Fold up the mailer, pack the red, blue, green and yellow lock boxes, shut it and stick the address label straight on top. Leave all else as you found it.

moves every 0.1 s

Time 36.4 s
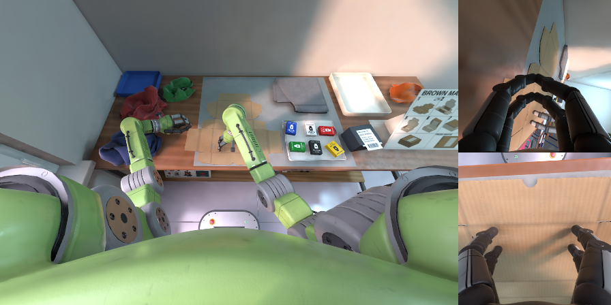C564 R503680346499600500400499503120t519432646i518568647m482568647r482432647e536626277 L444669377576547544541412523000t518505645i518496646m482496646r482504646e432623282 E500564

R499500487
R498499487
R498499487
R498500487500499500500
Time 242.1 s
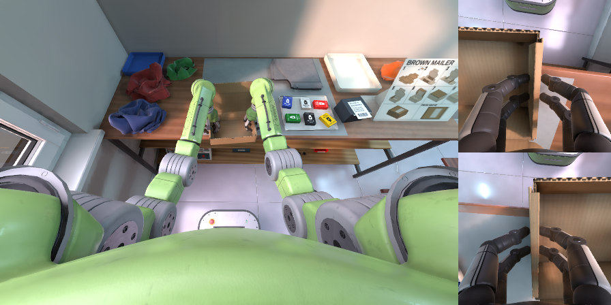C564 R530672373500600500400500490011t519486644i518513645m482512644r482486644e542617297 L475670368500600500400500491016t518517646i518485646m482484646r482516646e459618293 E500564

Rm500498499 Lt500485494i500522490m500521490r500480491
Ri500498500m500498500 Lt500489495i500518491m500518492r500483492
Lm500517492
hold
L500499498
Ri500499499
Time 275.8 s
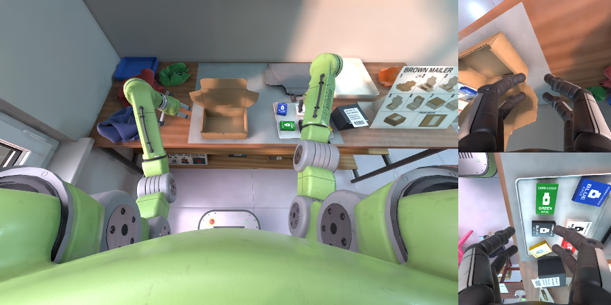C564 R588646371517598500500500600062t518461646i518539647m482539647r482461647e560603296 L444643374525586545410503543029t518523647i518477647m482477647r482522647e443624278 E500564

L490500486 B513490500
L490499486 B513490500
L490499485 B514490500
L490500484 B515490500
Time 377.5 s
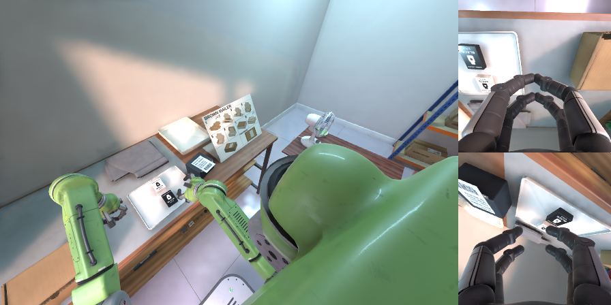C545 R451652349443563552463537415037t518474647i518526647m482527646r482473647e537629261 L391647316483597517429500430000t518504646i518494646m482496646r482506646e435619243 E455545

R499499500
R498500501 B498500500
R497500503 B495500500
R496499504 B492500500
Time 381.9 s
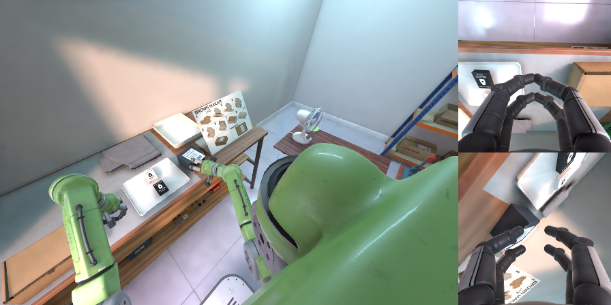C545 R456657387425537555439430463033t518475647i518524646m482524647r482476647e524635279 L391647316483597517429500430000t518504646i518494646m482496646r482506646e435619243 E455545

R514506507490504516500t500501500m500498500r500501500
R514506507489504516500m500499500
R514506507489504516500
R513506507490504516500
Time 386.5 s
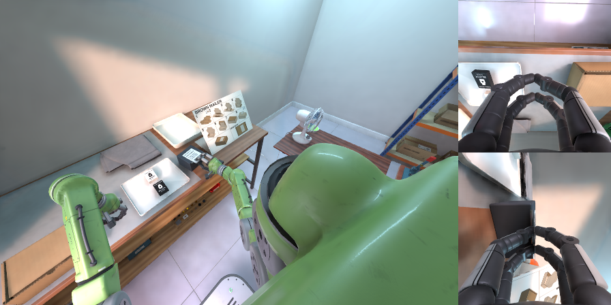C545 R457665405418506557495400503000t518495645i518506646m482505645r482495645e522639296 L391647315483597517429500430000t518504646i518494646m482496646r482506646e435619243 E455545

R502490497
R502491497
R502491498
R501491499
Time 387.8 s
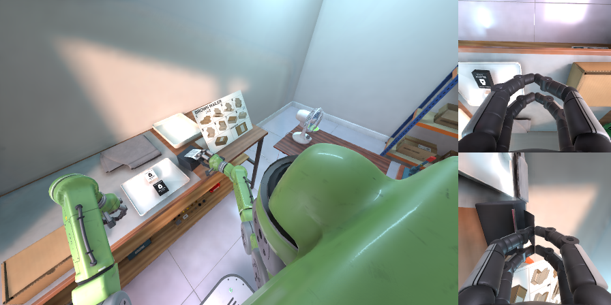C545 R459656403418506557495400503000t518495645i518506646m482505645r482495645e522638293 L391647315483597517429500430000t518504646i518494646m482496646r482506646e435619243 E455545

R500474490500502501500
R497475487500504501500
R496480485500504500500
R496483487501504500500
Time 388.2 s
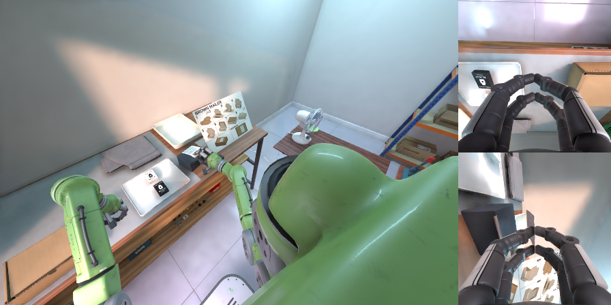C545 R458648399421506561496400504000t518495645i518506646m482505645r482495645e523637286 L391649315483597517429500430000t518504646i518494646m482496646r482506646e435620243 E455545

R497488490501503500500
R497491492
R498494495
hold
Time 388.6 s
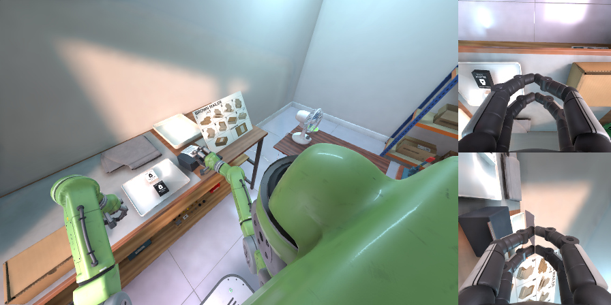C545 R457644396423505563496400503000t518495645i518506646m482505645r482495645e524636282 L391649316483597517429500430000t518504646i518494646m482496646r482506646e435619243 E455545

R500499499500501501500
hold
R501499498500500500500
hold
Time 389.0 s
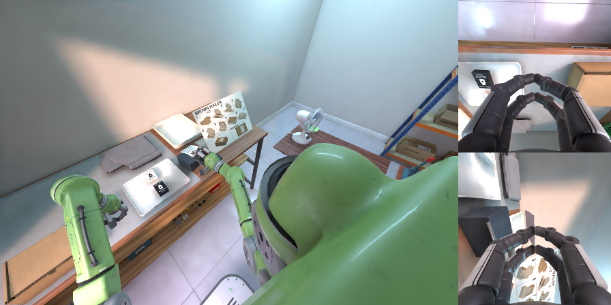C545 R457644396423505564496400503000t518495645i518506646m482505645r482495645e524637282 L391649316483597517429500430000t518504646i518494646m482496646r482506646e435619243 E455545

hold
E502501
E518503
E548508
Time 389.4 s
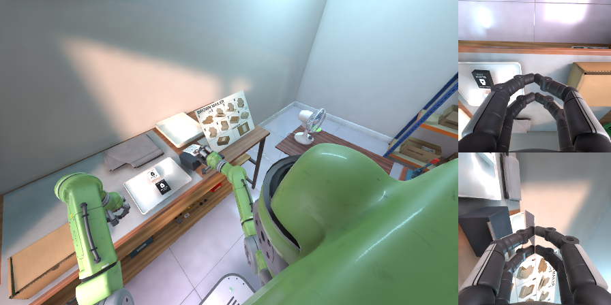C545 R463644397425505566496400504000t518495645i518506646m482505645r482495645e525636281 L393649319484597518427500432000t518504646i518494646m482496646r482506646e435619245 E457545

R500499499 E582514
E609519
E621521
E614519
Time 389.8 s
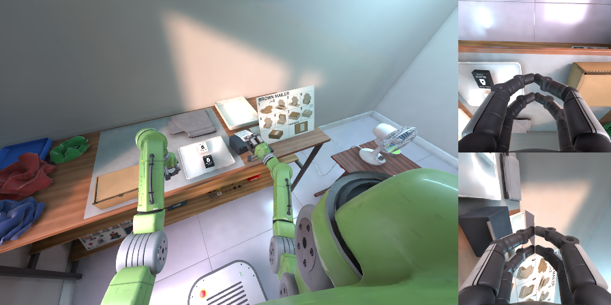C549 R537642398460505592498400505000t518495645i518506646m482505645r482495645e544635266 L441647357493597523405500469000t518504646i518494646m482496646r482506646e447618272 E482550

E589515
hold
hold
hold
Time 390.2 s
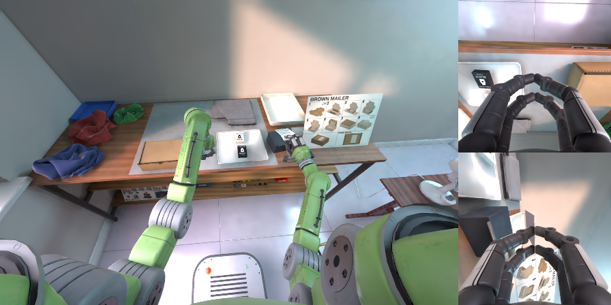C552 R575642385483505598499400505000t518495645i518506646m482505645r482495645e551634255 L472646368498597524400500493000t518504646i518494646m482496646r482506646e458617284 E496552

hold
hold
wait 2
B500501500
B502506500
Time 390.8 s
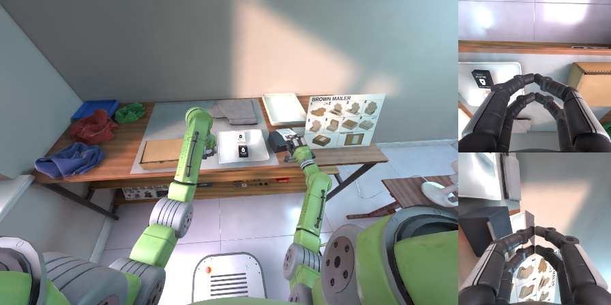C552 R576642385484505598499400505000t518495645i518506646m482505645r482495645e551634255 L473646368498597524400500493000t518504646i518494646m482496646r482506646e458617284 E496552

B505516500
B509526500
B513536500
B516544500
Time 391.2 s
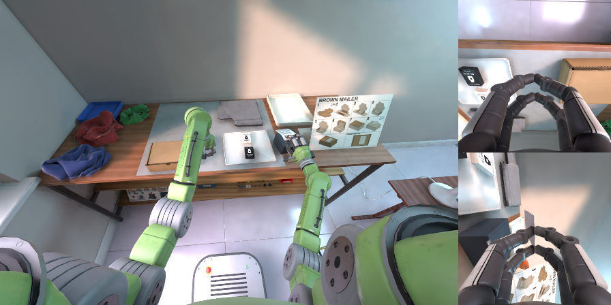C552 R575642386483505598500400505000t518495645i518506646m482505645r482495645e552634255 L472646368498597524400500493000t518504646i518494646m482496646r482506646e459617284 E496552

B518552500
B520557500
B522562500
B523565500
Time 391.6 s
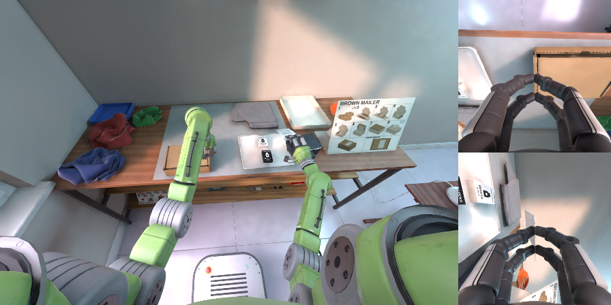C552 R575642385483505598499400505000t518495645i518506646m482505645r482495645e554634254 L473646368498597524400500493000t518504646i518494646m482496646r482506646e461617283 E496552

B523566500
B523565500
Rt500518489i500472483m500472482r500528482 B523564500
B521560500
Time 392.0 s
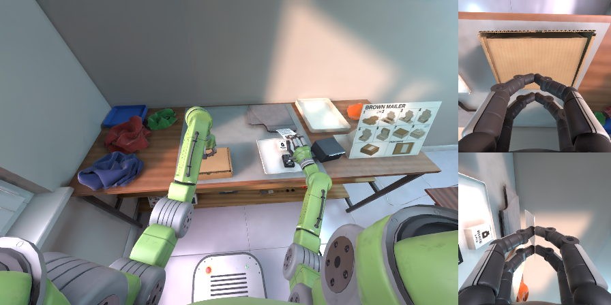C552 R576642385484505598499400505000t518495645i518506646m482505645r482495645e552634255 L473647368499597524400500493000t518504646i518494646m482496646r482506646e459617284 E496552

B519555500
B517549500
B514541500
B511532500
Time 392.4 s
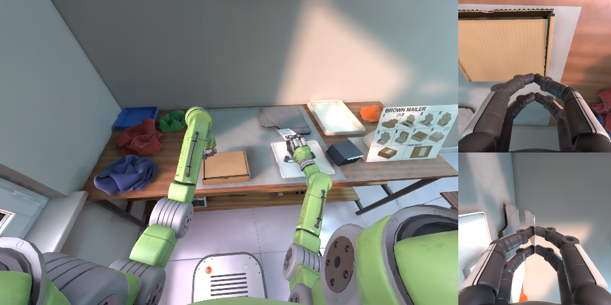C552 R576641385484505599499400505000t518495645i518506646m482505645r482495645e554634254 L474647368499597524400501494000t518504646i518494646m482496646r482506646e462617283 E496552

B508522500
B505512500
hold
hold
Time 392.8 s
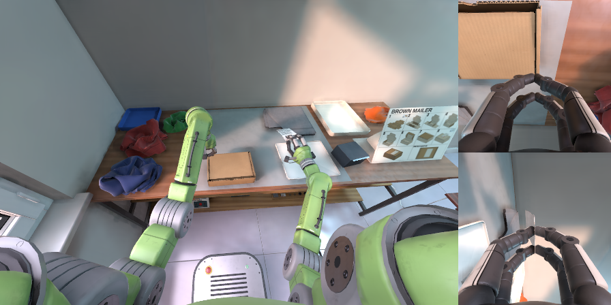C552 R576642385484505599499400505000t518495645i518506646m482505645r482495645e552634255 L473647368499597524400500494000t518504646i518494646m482496646r482506646e459617283 E496552

hold
hold
hold
hold
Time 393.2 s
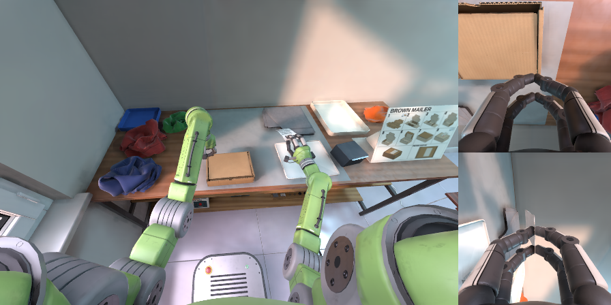C552 R576642385483505598499400505000t518495645i518506646m482505645r482495645e551634255 L473646368498597524400500493000t518504646i518494646m482496646r482506646e459617284 E496552

R491496501502500499500
R483492502504500499500
R473489503506501499500
R465488503508501500500
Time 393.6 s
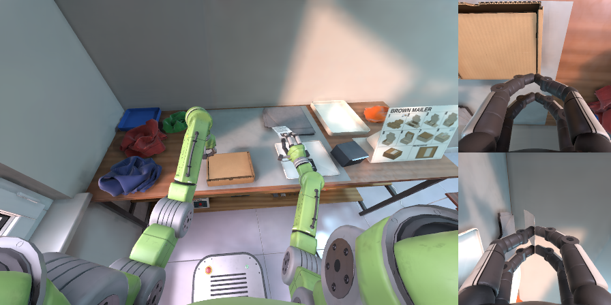C552 R569639386484501599498400500000t518495645i518506646m482505645r482495645e550635254 L473646368498597524400500493000t518504646i518494646m482496646r482506646e458617284 E496552

R460487501508502500500
R458487499507502500500
R458488496506502501500
R460491492505502501500
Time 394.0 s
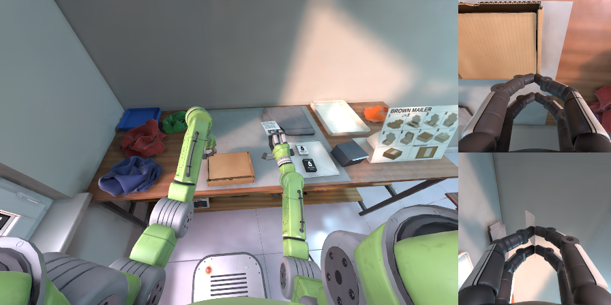C552 R551633386488490599499401490000t518495645i518506646m482505645r482495645e548638249 L473647368499597524400500493000t518504646i518494646m482496646r482506646e459617284 E496552

R462494489504502501500
R463495488502502502500
R465497486501502502500
R466500484500501502500
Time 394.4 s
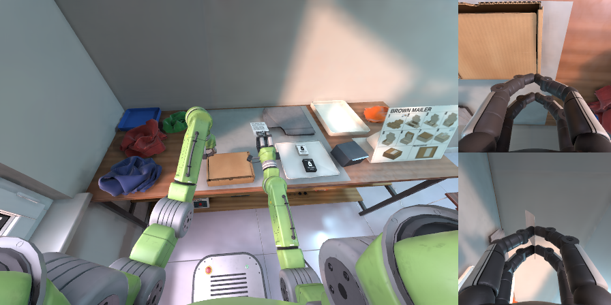C552 R537632382491487599501401487000t518495645i518506646m482505645r482495645e548641243 L473646368499597524400500493000t518504646i518494646m482496646r482506646e459617284 E496552

R467503482498501501500
R468505480497501501500
R469508477495501501500e508499488
R470510475494501501500
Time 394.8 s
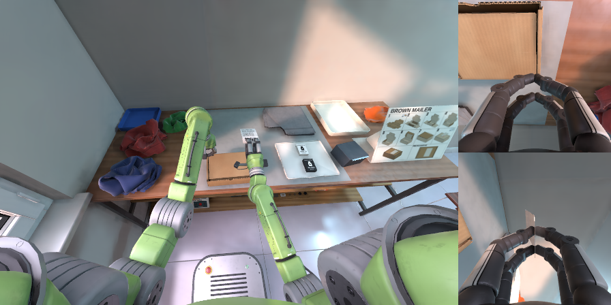C552 R524635374493492599502400492000t518495645i518506646m482505645r482495645e551641238 L473646368499597524400500493000t518504646i518494646m482496646r482506646e459617284 E496552

R471513474493500500500
R473514473492499499500
R475516472491498499500
R477516471490498499500
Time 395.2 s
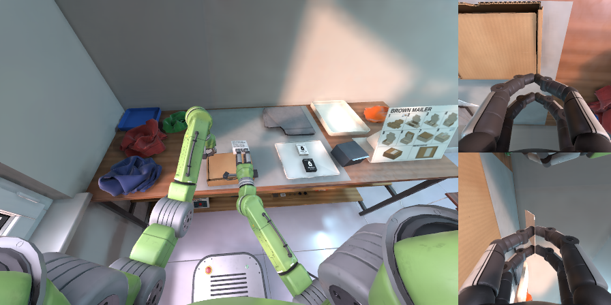C552 R512642361493506600502400506000t518495645i518506646m482505645r482495645e556638234 L473646368499597524400500493000t518504646i518494646m482496646r482506646e459617284 E496552

R480516472490498498500
R483514476492498498500
R487512481493498498500
R491508486495498499500
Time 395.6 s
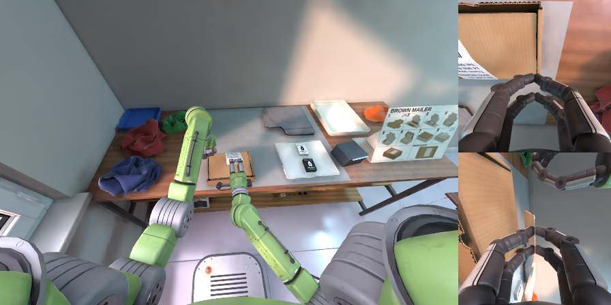C552 R505648352491518598499402517000t518495645i518506646m482505645r482495645e561636232 L473646368499597524400500493000t518504646i518494646m482496646r482506646e459617284 E496552

R495504491497498499500
hold
hold
hold
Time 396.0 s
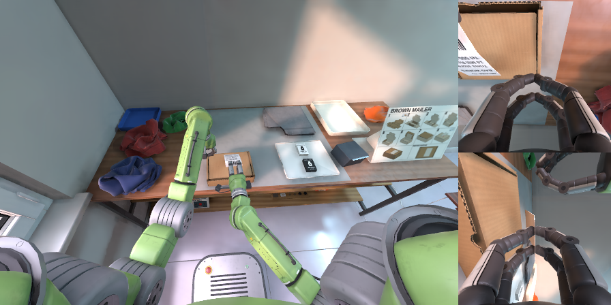C552 R504649351489519598498402519000t518495645i518506646m482505645r482495645e562635232 L473646368499597524400500493000t518504646i518494646m482496646r482506646e459617284 E496552

R500501501499500500500 L503500499499505501500
R500503502498500500500 L506501500498510501500
R500505504497500500500 L509502501498514501500
R501506505496500500500 L510502502497517502500
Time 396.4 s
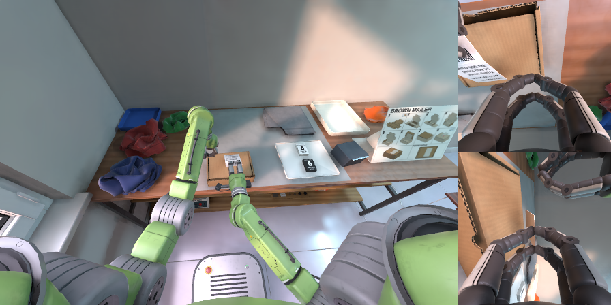C552 R504651352489522597498403522000t518495645i518506646m482505645r482495645e561635232 L476647369500598521400499509000t518504646i518494646m482496646r482506646e459617286 E496552

R500506505496500500500 L511502502497519502500
R500506505495500500500 L511503501497520502500
R500506504495500500500 L512503501497520502500
R500505502494500500500 L512502502497519502500
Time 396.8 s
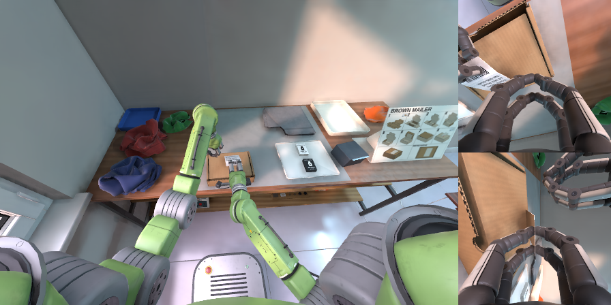C552 R505654354490529595498404529000t518495645i518506646m482505645r482495645e559635234 L481649369502599516407496537000t518504646i518494646m482496646r482506646e461615289 E496552

R500505500494500499500 L512502502497519502500
R500504499494500499500 L511503501497519502500
R501505498494500499500 L511502501497519502500
R500503498494500499500 L512502501497519502500
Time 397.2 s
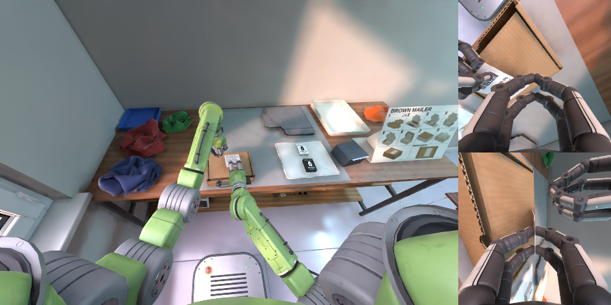C552 R505656354490538592496407537000t518495645i518506646m482505645r482495645e558634235 L486650370503599510421496561000t518504646i518494646m482496646r482506646e464613293 E496552

R500503498494500499500 L512503502497519502500
R499503498494500500500 L511503502497519502500
R500503498495500500500 L511502502497519502500
R500502498495500500500 L512502501497519502500
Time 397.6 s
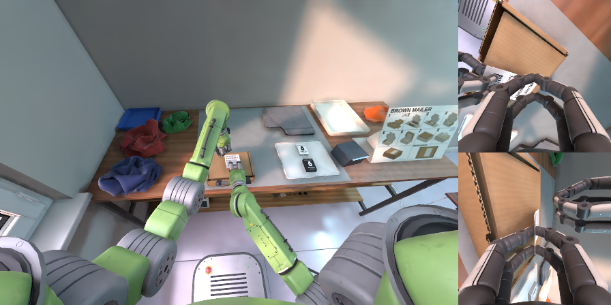C552 R505658354490545589496411545000t518495645i518506646m482505645r482495645e557633236 L490651372502600504441498581000t518504646i518494646m482496646r482506646e467610297 E496552

R500502498496500499500 L512503501497519502500
R499502498497500499500 L512504501498519502500
L513506502498519502500
L514509501499519501500
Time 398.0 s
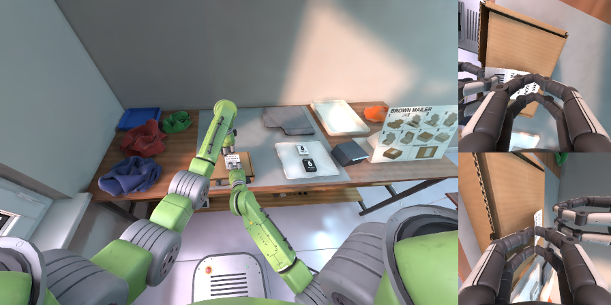C552 R505658353491548587495412548000t518495645i518506646m482505645r482495645e556632236 L496654373499600500466500594000t518504646i518494646m482496646r482506646e470608301 E496552

R500499499 L514510500500517500500
L513510500500515500500
L511509499500513500500
L509508499501510500500
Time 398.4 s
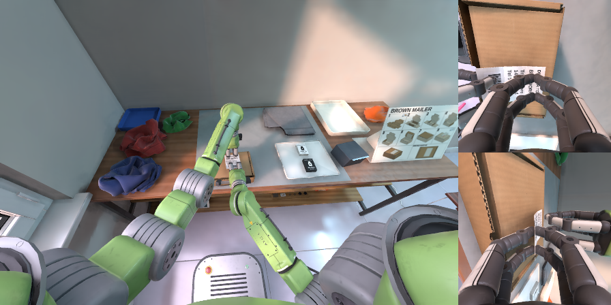C552 R505658353491548587495412548000t518495645i518506646m482505645r482495645e556632236 L501658373499600500487500599000t518504646i518494646m482496646r482506646e473608302 E496552

L505505499
L501501499501502500500
hold
hold
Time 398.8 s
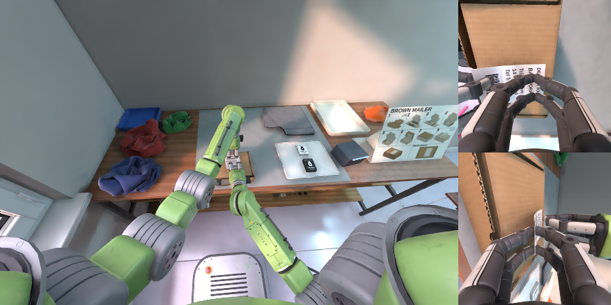C552 R505658353491548587495412548000t518495645i518506646m482505645r482495645e556632236 L502659373499600501490499600000t518504646i518494646m482496646r482506646e474608302 E496552

L500503499
L501507499
L501508499
L501506499
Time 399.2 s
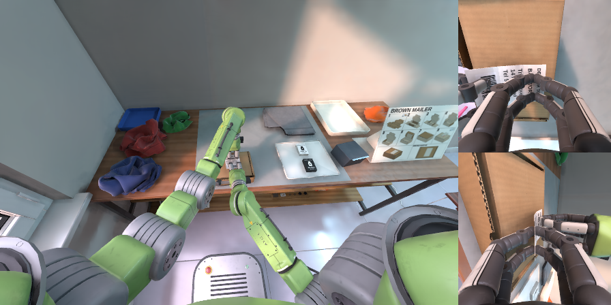C552 R505658353491548587495412548000t518495645i518506646m482505645r482495645e556632236 L502662373499600500490499600000t518504646i518494646m482496646r482506646e474609302 E496552

L500504499
L499503499
L499503499
Rt500518490i500473484m500471481
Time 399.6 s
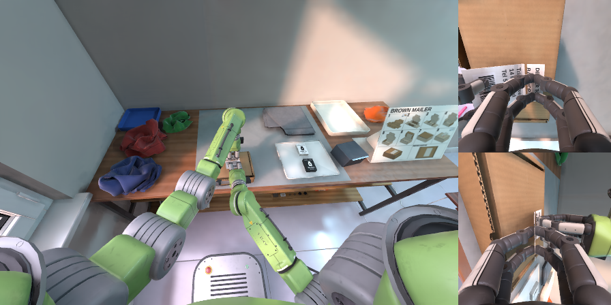C552 R505658354491548587495412548000t518495645i518505646m482505645r482495645e556632237 L503663373499600501490499600000t518504646i518494646m482496646r482506646e474609302 E496552

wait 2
Rt500509495i500486493m500484492r500515492
Rt500500499i500499500m500499500r500501500
Rt500499500i500501500m500501500r500499500
Rt500499500i500502500m500502500r500499500
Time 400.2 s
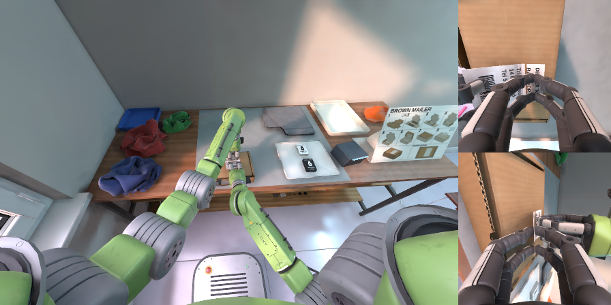C552 R505658354491548587495412548000t518493646i518506646m482506646r482494646e556632237 L503663373499600501490499600000t518504646i518494646m482496646r482506646e474609302 E496552

Rt500499500i500502500m500502500r500498500
Rt500497500i500503500m500502500r500498500
Rm500502500r500497500
Rt500497500r500497500
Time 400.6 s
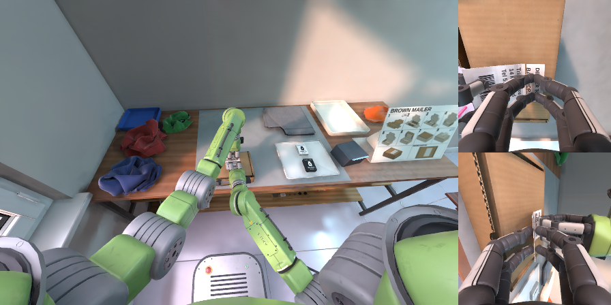C552 R505658354491548587495412548001t518492646i518509646m482508646r482492646e556632237 L503663374499600501490499600000t518504646i518494646m482496646r482506646e474609302 E496552

hold
hold
R500499498
R500498495t500500499
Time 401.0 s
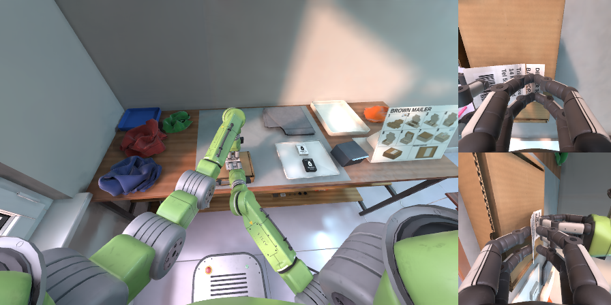C552 R505658353491548587495412548005t518489646i518510646m482509646r482489646e556632237 L503663373499600501490499600000t518504646i518494646m482496646r482506646e474609302 E496552

R500498492t500501499r500500499
R501497488r500501499
R501497485t500503499
R501496483r500502499
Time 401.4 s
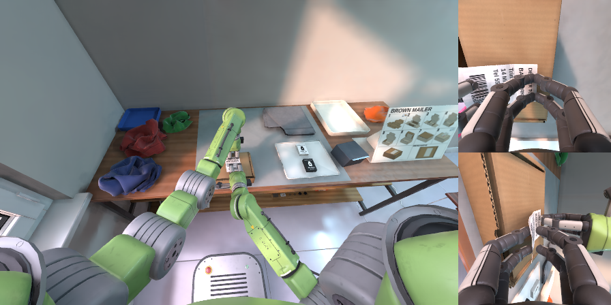C552 R505658349491548587495412548005t518489646i518510646m482509646r482489645e558631234 L503663373499600501490499600000t518504646i518495646m482496646r482506646e474609302 E496552

R500497486t500503499
R500498492r500502499
hold
Rr500501500
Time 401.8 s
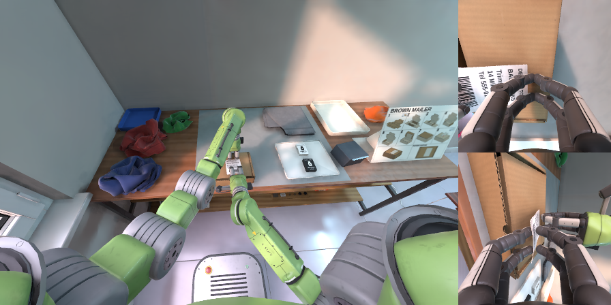C552 R506657346491548587495412548003t518491645i518510646m482509646r482491645e561631232 L503663374499600501490499600000t518504646i518494646m482496646r482506646e474609302 E496552

hold
Rt500496502i500496501m500497501r500496502 L499501498
Rr500495502 L499499499
R499499499501500500500m500496501 L499496499
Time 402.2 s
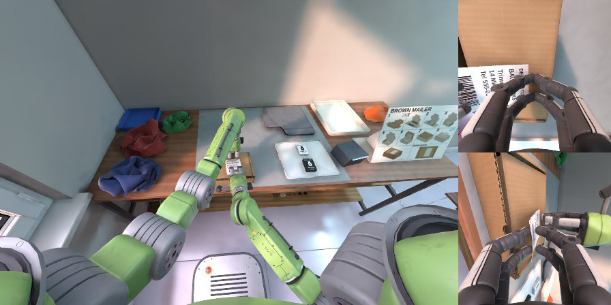C552 R506657346491548587495412548003t518490646i518509647m482509646r482490645e561631232 L503663373499600501490499600000t518504646i518495646m482496646r482506646e474609302 E496552

R499497499504500501500t500502499i500495497m500496498r500504499 L499492500
R499495499507500501500t500512495i500484491m500485492r500518493 L499491500
R499493499509500501500t500519490i500474483m500475484r500528485 L499491500
R500493499510500501500t500520489i500473482m500473482r500528483 L499493499
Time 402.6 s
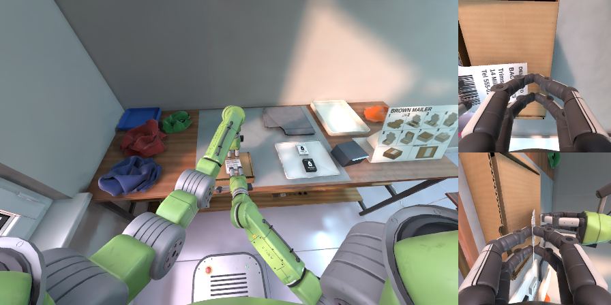C552 R505655346490541591496409540000t518491645i518503645m482504645r482492645e562631231 L503660374499600501490499600000t518504646i518494646m482496646r482506646e474608302 E496552

R500493500511500501500t500519490r500526484 L500495499
R499494502510500501500i500474483m500474483 L500497499
R498494506509500501500i500475484m500475484
R498497509506500500500
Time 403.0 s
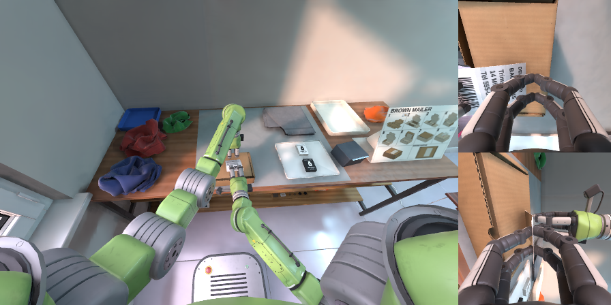C552 R505652347490527596498404527000t518492645i518503644m482503644r482493644e563633230 L503659374499600501490499600000t518504646i518494646m482496646r482506646e474608303 E496552

R498499511 L499499499
R498503511499500500500
R499506509496500500500
R499508505494500499500
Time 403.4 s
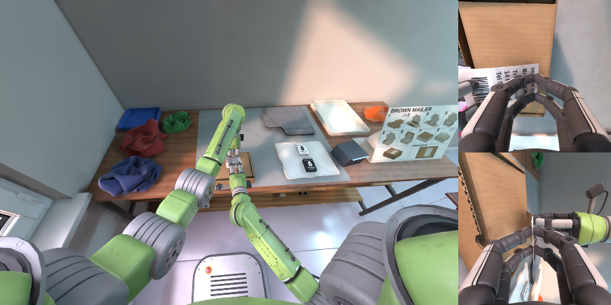C552 R505653352490528596498404527000t518492645i518503644m482503644r482493644e560634233 L503659374499600501490499600000t518504646i518494646m482496646r482506646e474607302 E496552

R500508500492500499500
R499507497493500499500
R499506496494500499500
R499505497496500499500
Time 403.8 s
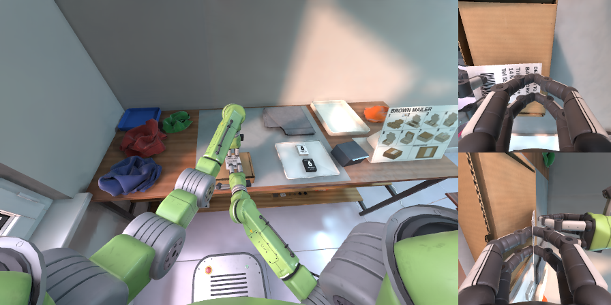C552 R505657352490537592496407537000t518492645i518503644m482503644r482493644e559633234 L503659374499600501490499600000t518504646i518494646m482496646r482506646e474607303 E496552

R500502499497500500500
R500500499
hold
hold
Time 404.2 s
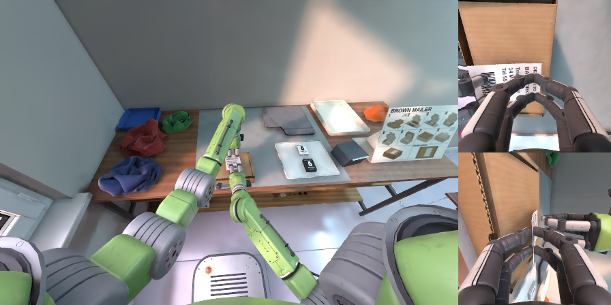C552 R505658352490539591497408539000t518492645i518503644m482503644r482493644e558633234 L503659374499600501490499600000t518504646i518494646m482496646r482506646e474607302 E496552

L499504498
L499508498
L499509498
L499508499
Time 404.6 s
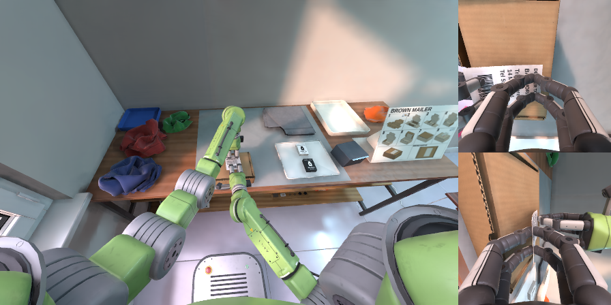C552 R505658352490539591497408539000t518492645i518503644m482503644r482493644e558633234 L503661373499600501490499600000t518504646i518494646m482496646r482506646e474609302 E496552

L500506499
L500504499
L499504499
L499505499
